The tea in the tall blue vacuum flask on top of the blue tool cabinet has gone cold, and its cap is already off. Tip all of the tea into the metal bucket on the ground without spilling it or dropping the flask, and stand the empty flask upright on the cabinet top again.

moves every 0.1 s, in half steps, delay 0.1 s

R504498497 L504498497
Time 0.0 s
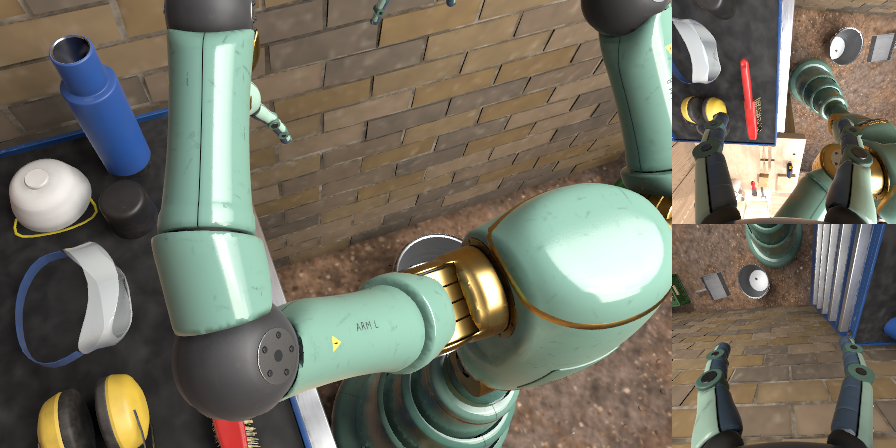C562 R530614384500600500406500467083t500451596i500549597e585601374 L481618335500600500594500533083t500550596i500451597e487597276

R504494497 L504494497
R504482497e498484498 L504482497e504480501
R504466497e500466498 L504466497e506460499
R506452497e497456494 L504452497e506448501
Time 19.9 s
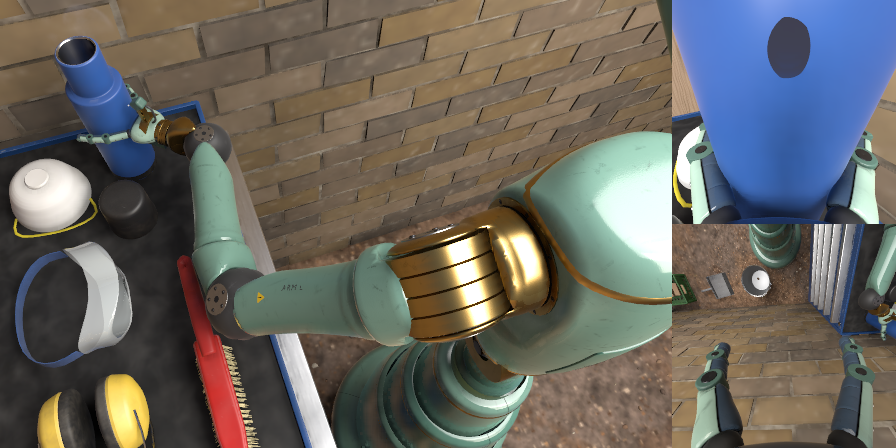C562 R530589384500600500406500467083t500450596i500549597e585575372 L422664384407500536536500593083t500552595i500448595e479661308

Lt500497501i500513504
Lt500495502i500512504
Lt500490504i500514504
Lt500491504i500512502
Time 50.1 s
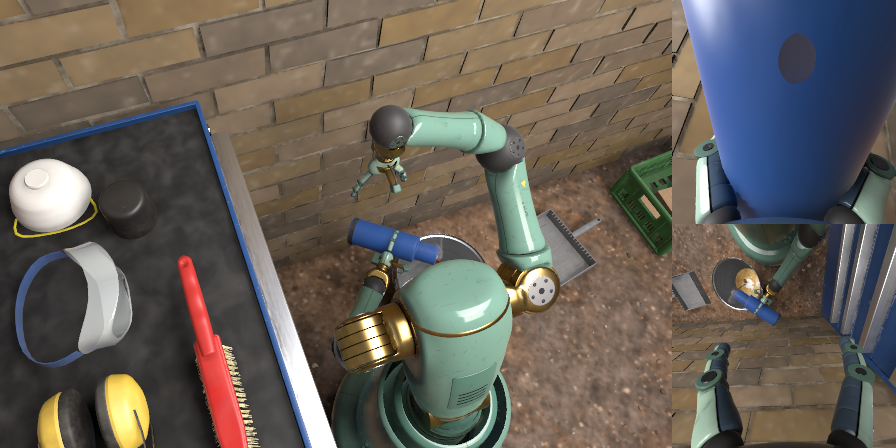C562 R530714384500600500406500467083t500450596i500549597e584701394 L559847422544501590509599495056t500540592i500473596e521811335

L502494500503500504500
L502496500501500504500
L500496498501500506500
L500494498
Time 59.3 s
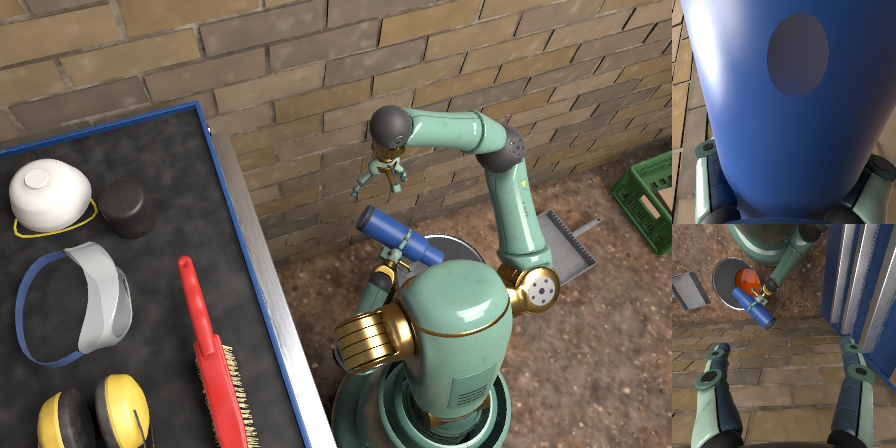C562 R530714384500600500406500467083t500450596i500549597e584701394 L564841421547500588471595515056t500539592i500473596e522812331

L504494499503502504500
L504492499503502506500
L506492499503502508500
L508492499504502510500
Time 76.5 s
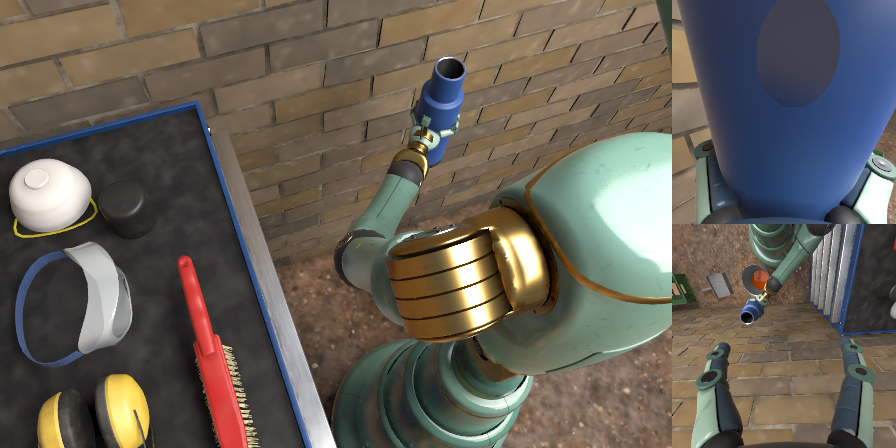C562 R530590384500600500406500467083t500450596i500549597e585576371 L559703420544493590590500456055t500538592i500472596e518678329

R502498498 Le492486515
Le487484518
Le485486519
Le487486518
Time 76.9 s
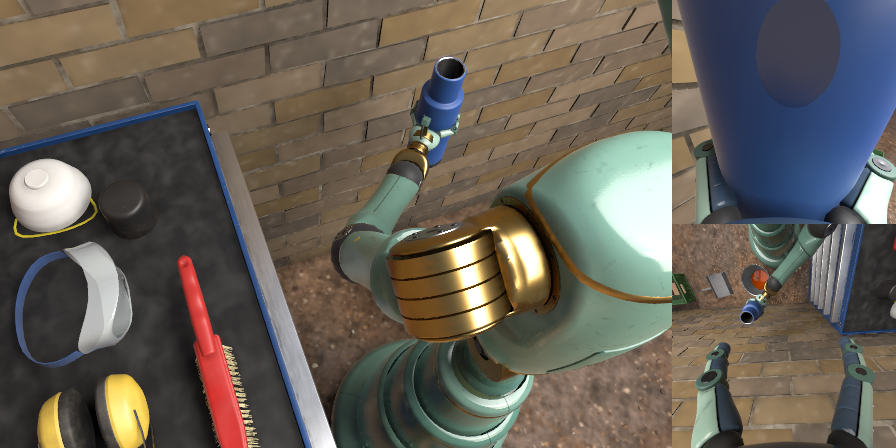C562 R530589384500600500406500467083t500450596i500549597e585576372 L559703420544493590590500456055t500538592i500472596e516675332

L500496498500498500500
L498494498
L497494496500496500500
L493494495500492500500
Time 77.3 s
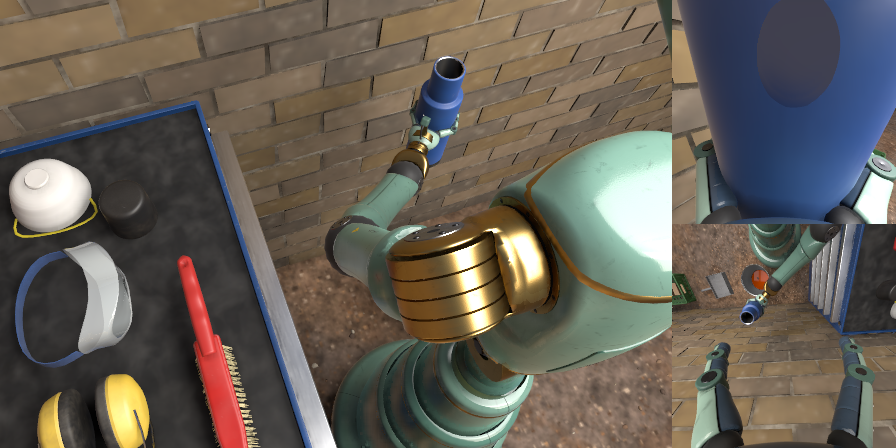C562 R530589384500600500406500467083t500450596i500549597e585575372 L558703420543493590590500457055t500538592i500472596e515674333

L489494496500490500500
L489492496500488500500
L487490494498486500500
L483488495500484502500
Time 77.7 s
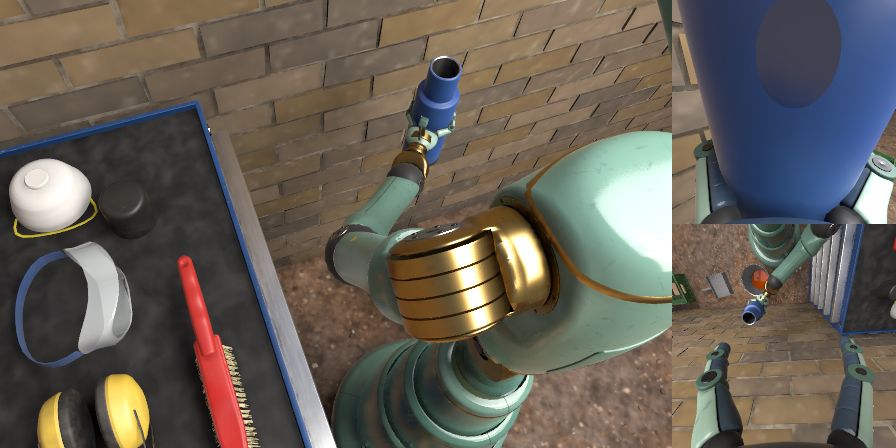C562 R530589384500600500406500467083t500450596i500549597e585575372 L556702420535493593594499465055t500538592i500472596e516677328

L479490494500482502500
L479488494500480500500
L476486492500478498500
L472484491500476500500e520514472
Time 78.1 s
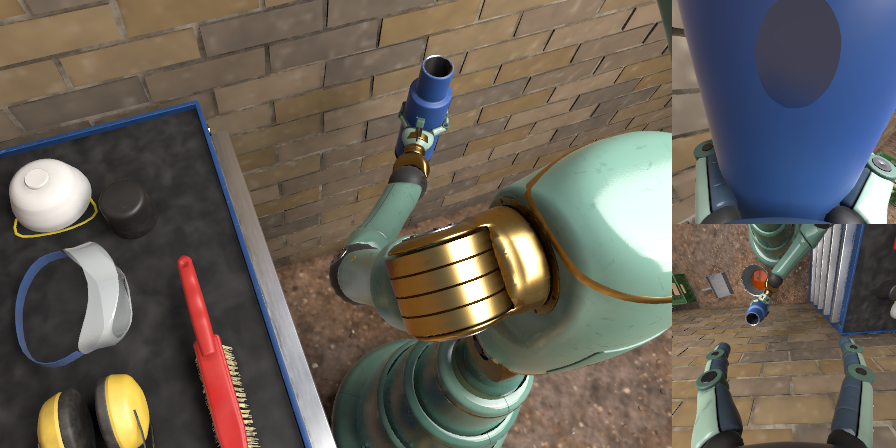C562 R530589384500600500406500467083t500450596i500549597e585576372 L551700419522493597598500478055t500538592i500472596e518680322

L470482489500474500500
L467480487500472500500
L465478488500472500500
L464476490500472500500
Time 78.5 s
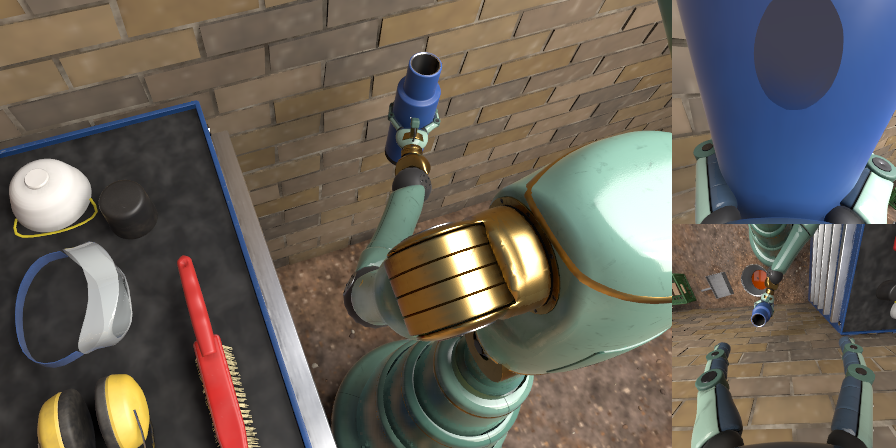C562 R530589384500600500406500467083t500450596i500549597e585575372 L543697417502493600600500498055t500538592i500472596e525684315

L460474491500470500500
L458472489500468500500
L455470485500468500500
L451470484498470500500e527502491
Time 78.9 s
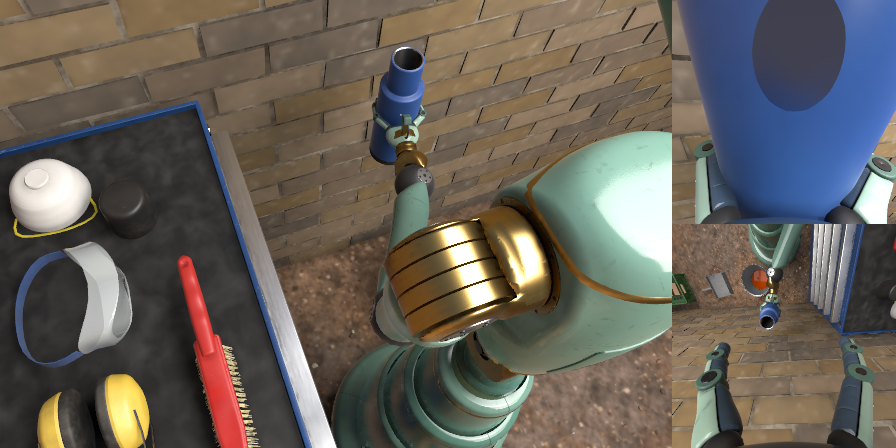C562 R530589384500600500406500467083t500450596i500549597e585575372 L534692415480493598598500520055t500538592i500472596e535685310

L448466482498470500500e509502494
L446458483500470500500
L446450483500470500500e507498503
L446442483500468500500e487498508
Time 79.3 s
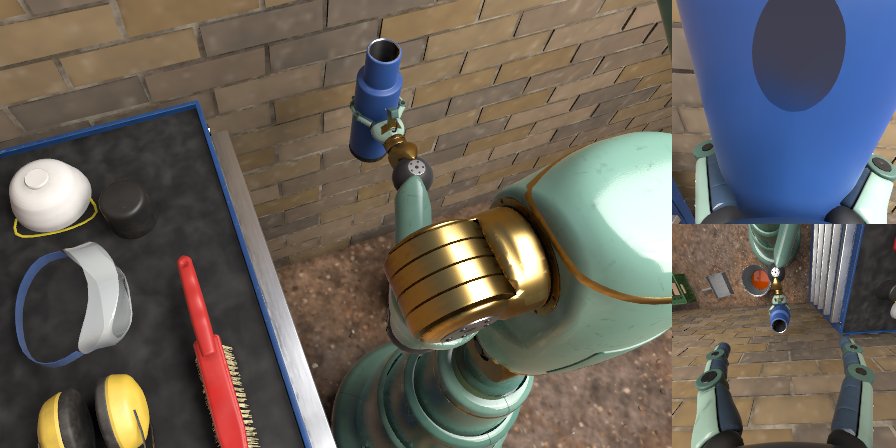C562 R530589384500600500406500467083t500450596i500549597e585576372 L522684411458494591591500542055t500538592i500472596e537685309

L446436483500470500500e484498513
L446434481500470500500
L444434481500470500500
L440434482500472500500
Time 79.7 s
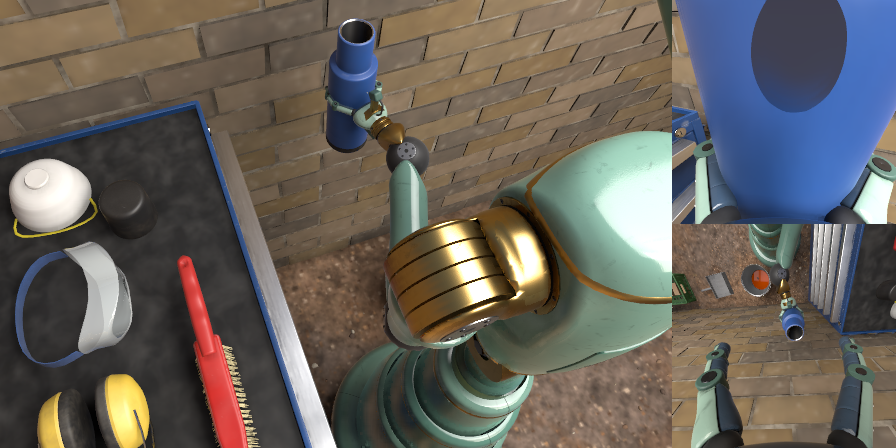C562 R530589384500600500406500467083t500450596i500549597e585575372 L509671407439494579579500561055t500538592i500472596e536685312

L438438482500474500500
L438442482500474500500
L435452479500476500500
L433462477500478500500
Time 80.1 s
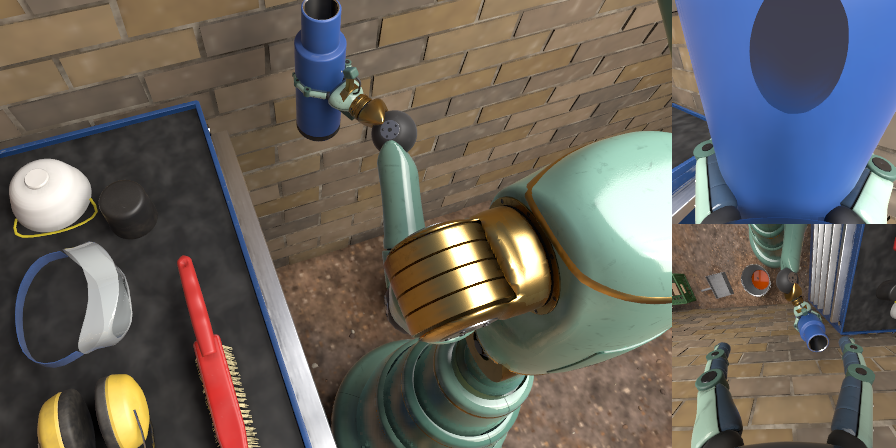C562 R530589384500600500406500467083t500450596i500549597e585575372 L495659404425494566566500575055t500538592i500472596e535683317

L429472476500480500500
L425480476500482500500
L421486477500484500500
L419488477500484500500
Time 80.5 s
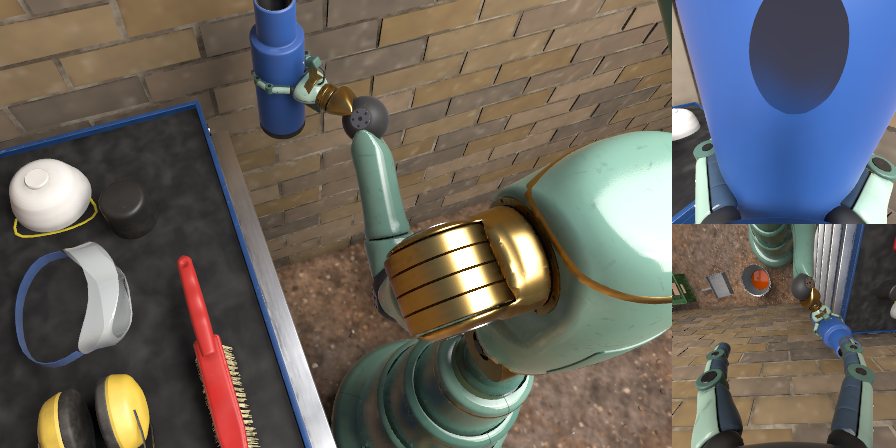C562 R530589384500600500406500467083t500450596i500549597e585575372 L479654399416494554554500584055t500538592i500472596e529682320

L417490480500486500500
L417490480500488500500
L417492480500490500500
L419492479500490500500
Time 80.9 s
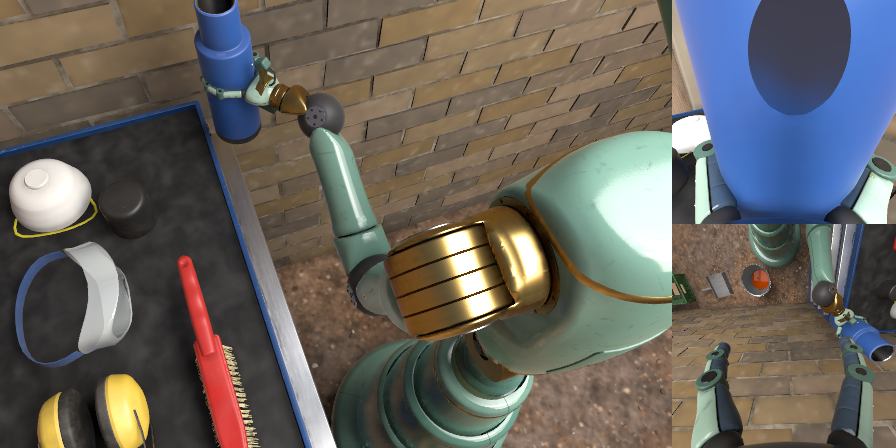C562 R530589384500600500406500467083t500450596i500549597e585575372 L460652395411494546546500589055t500538592i500472596e519681322

L423496479500492500500
L428496480500492500500
L430498480500492500500
L432498481500494500500
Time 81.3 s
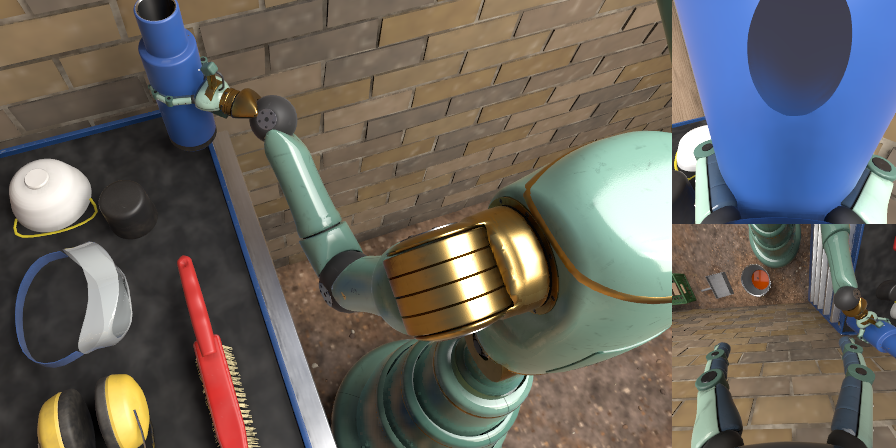C562 R530589384500600501406500467083t500450596i500549597e585575372 L443652390408494540540500592055t500538592i500472596e510678322

L438500482500496500500
L444500483500496500500
L453502484500496500500
L461502486
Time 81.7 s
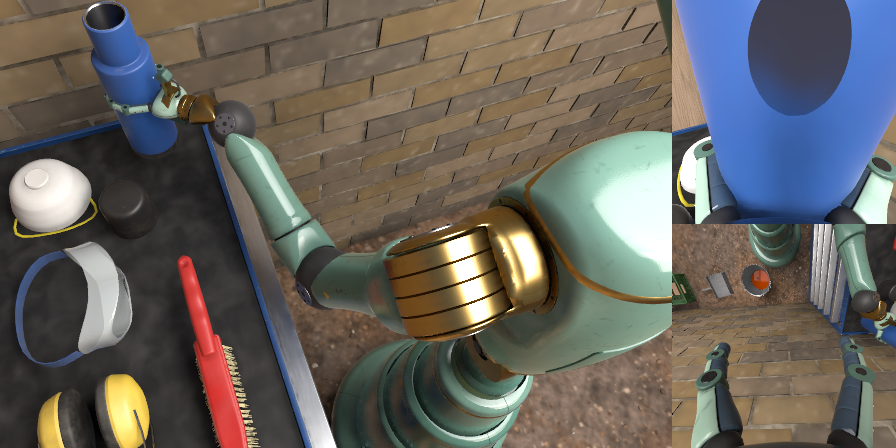C562 R530589384500600501406500467083t500450596i500549597e585575372 L429653387407494537537500593054t500538592i500472596e503675322

L470502489
L476504490
L483510493
L487514494500498498500
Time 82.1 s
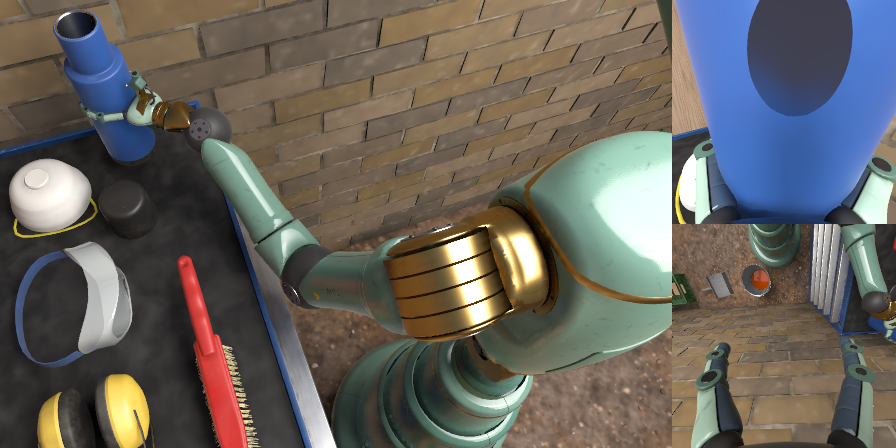C562 R530589384500600501406500467083t500450596i500549597e585575372 L422655385407494536536500593054t500538592i500472596e500674322

L491514495
L495514497500500500500
L499510496
L501504496
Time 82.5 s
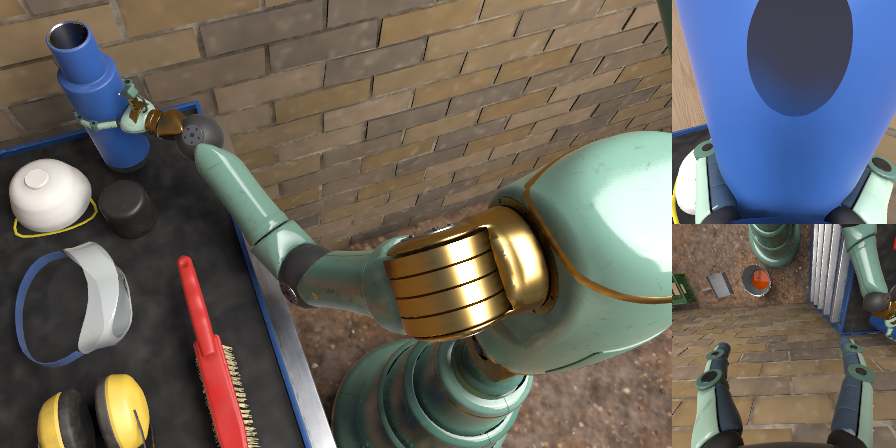C562 R530589384500600501406500467083t500450596i500549597e585575372 L419659384407494535536500593054t500538592i500472596e500674322

hold
hold
hold
hold
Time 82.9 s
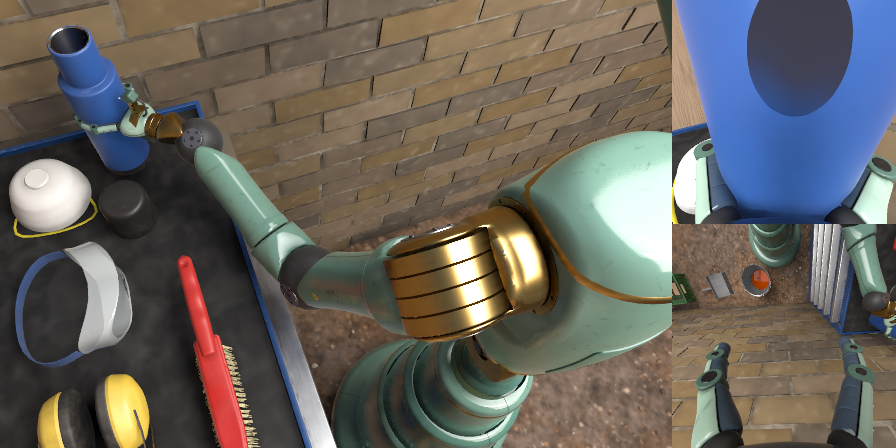C562 R530589384500600501406500467083t500450596i500549597e585575372 L419659384407494536536500593054t500538592i500472596e500674321

hold
L506496497
hold
hold
